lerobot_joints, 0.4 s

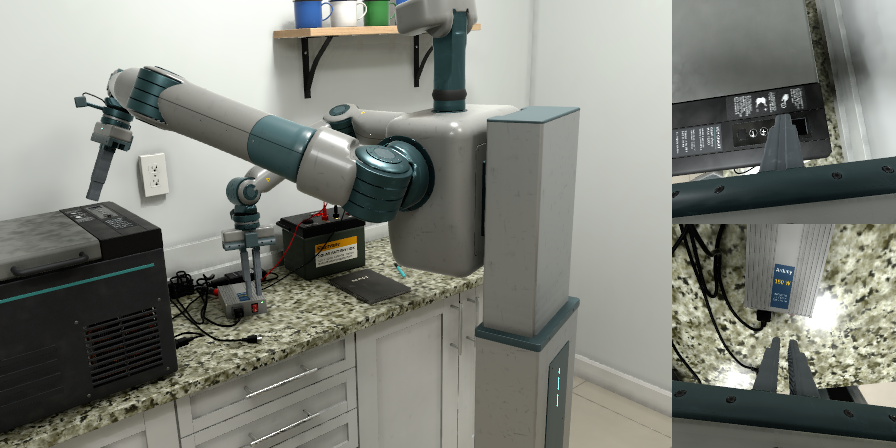R joints 94 9 -114 86 -77 64 -73, 586 39 84, -11 8 -99, -56 -83 -1, 13. L joints 113 20 -116 56 -87 94 -77, 799 315 376, 12 40 -91, 96 -29 0, 0. Torso joints 705. Base. Camera -494 1108 694, 58 -77 -28, -80 -59 -4
{"right_j1.pos": 93.6, "right_j2.pos": 8.7, "right_j3.pos": -114.2, "right_j4.pos": 86.1, "right_j5.pos": -77.0, "right_j6.pos": 63.9, "right_j7.pos": -73.3, "right_grip.pos": 10, "left_j1.pos": 112.9, "left_j2.pos": 19.8, "left_j3.pos": -115.7, "left_j4.pos": 55.6, "left_j5.pos": -86.9, "left_j6.pos": 94.4, "left_j7.pos": -77.0, "left_grip.pos": 0, "t1.pos": 705.3, "forward.pos": 0.0, "left.pos": 0.0, "turn_left.pos": 0.0}

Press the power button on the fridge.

{"right_j1.pos": 109.0, "right_j2.pos": 10.0, "right_j3.pos": -117.0, "right_j4.pos": 109.4, "right_j5.pos": -85.5, "right_j6.pos": 65.8, "right_j7.pos": -55.1, "right_grip.pos": 62, "left_j1.pos": 111.4, "left_j2.pos": 19.8, "left_j3.pos": -116.2, "left_j4.pos": 56.3, "left_j5.pos": -87.7, "left_j6.pos": 93.2, "left_j7.pos": -75.1, "left_grip.pos": 0, "t1.pos": 702.1, "forward.pos": 0.0, "left.pos": 0.2, "turn_left.pos": 0.0}
